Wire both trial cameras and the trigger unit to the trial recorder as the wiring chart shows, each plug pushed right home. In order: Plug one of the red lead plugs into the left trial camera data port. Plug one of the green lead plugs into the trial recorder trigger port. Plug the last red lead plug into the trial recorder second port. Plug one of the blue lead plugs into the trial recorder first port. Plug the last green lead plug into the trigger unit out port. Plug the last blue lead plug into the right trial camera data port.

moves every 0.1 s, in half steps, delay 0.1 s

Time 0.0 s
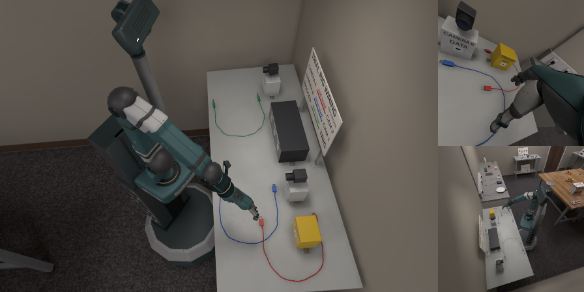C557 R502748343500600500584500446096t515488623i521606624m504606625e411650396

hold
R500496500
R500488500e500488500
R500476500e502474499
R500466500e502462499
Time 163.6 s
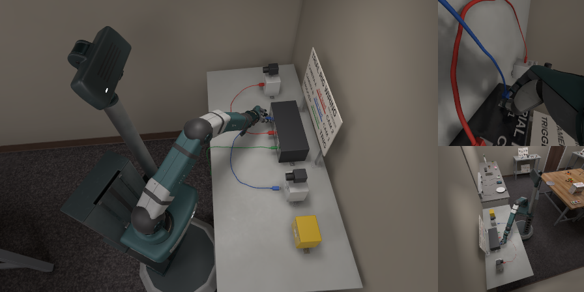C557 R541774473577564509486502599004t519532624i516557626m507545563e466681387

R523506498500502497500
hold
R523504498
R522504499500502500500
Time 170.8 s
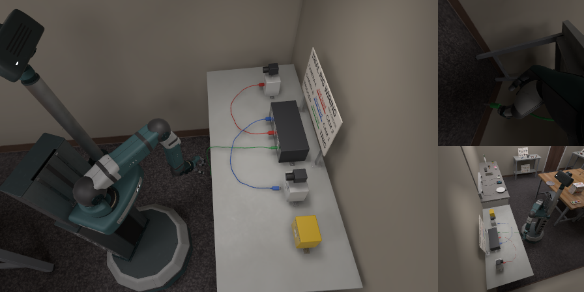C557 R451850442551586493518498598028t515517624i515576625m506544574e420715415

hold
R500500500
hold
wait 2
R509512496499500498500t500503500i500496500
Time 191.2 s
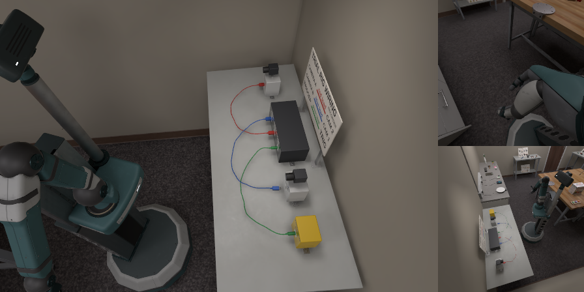C557 R360754249553582479422538451031t515515625i515579626m507543574e359638338

hold
hold
B500500501
B500500506
B500500513
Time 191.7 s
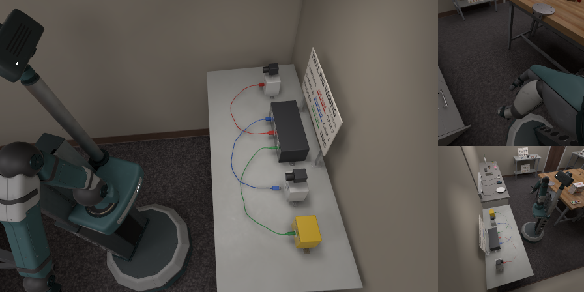C557 R360754249553582479422538451031t515515625i515579626m507543574e359638338

B500500521
B500500528
B500500535
B500500541
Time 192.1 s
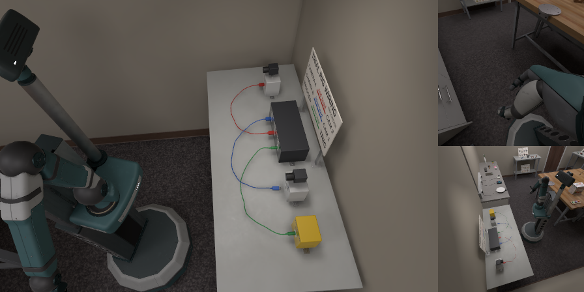C557 R367754250555582482425538446031t515515625i515579626m507543574e360638339

R503500500 B500500547
B500500553
B500500559
B500500564
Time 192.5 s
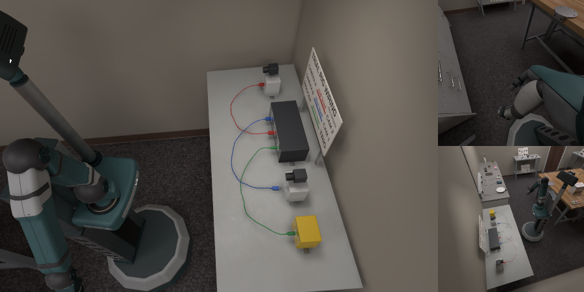C557 R382754254557582490433538436031t515515625i515579626m507543574e362638341

B500500569
B500500573
B500500577
B500500581
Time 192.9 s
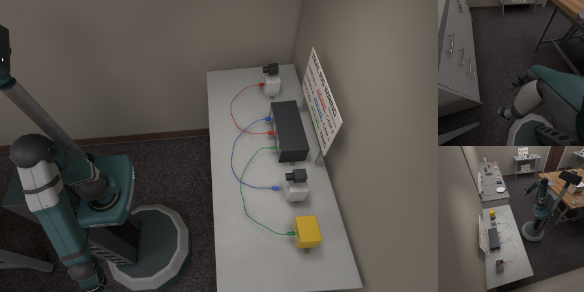C557 R402754263557582502448538424031t515515625i515579626m507543574e366638344

B500500584
B500500586
B499500588
R501500502 B499500589
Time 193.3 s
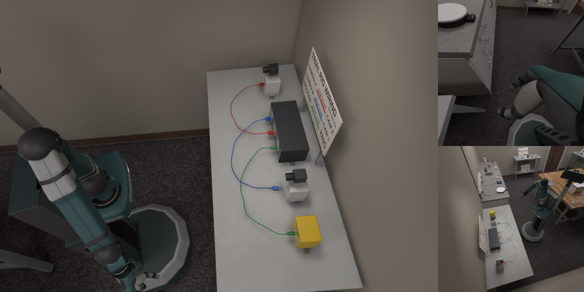C557 R423754279555582515467538414031t515515625i515579626m507543574e368638349

B500500590
B500500590
B500500590
B500500588
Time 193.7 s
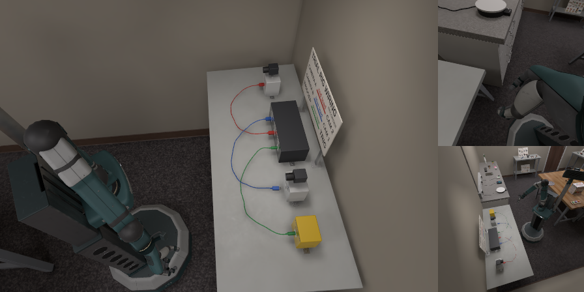C557 R441754302550582529490538408031t515515625i515579626m507543574e370638355

B500500587
B500500584
B500500582
B500500578
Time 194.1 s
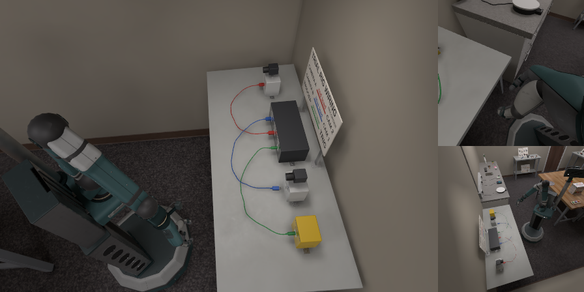C557 R452754327541582540513538409031t515515625i515579626m507543574e370638361

B500500575
B500500570
B500500565
R500500500 B500500560
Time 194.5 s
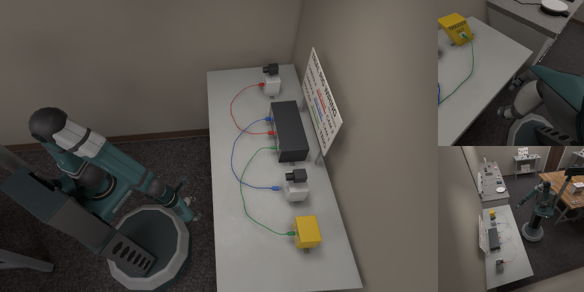C557 R456754349532582548532538413031t515515625i515579626m507543574e369638366

B500500555
B500500549
B500500542
B500500536
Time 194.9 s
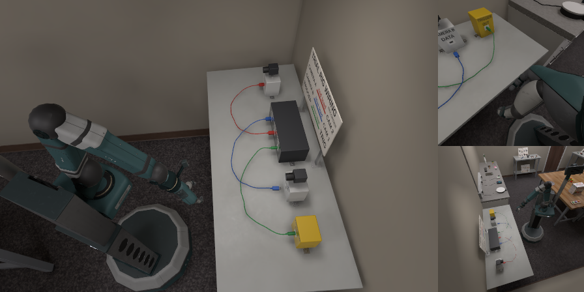C557 R456754366524582552545538419031t515515625i515579626m507543574e367638370

R502500499 B500500529
B500500522
B500500514
R500498500 B500500507
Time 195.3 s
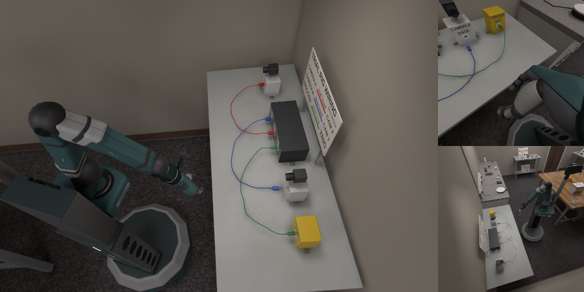C557 R456754374520582554551538423031t515515625i515579626m507543574e366638372

B502500502
R500500500 B507500497
B515500493
B523500489
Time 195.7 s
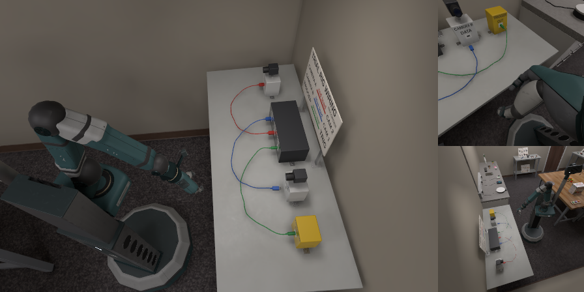C557 R456754376520582554551538423031t515515625i515579626m507543574e366638373

B531500486
B538500483
B544499480
R500500500 B551499477
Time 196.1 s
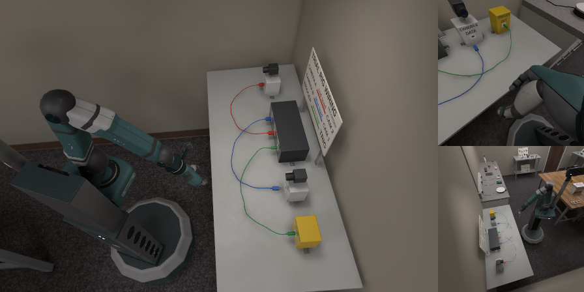C557 R460754385522582553548538421031t515515625i515579626m507543574e370638384

B557499475
B562499475
B566498472
B569498470
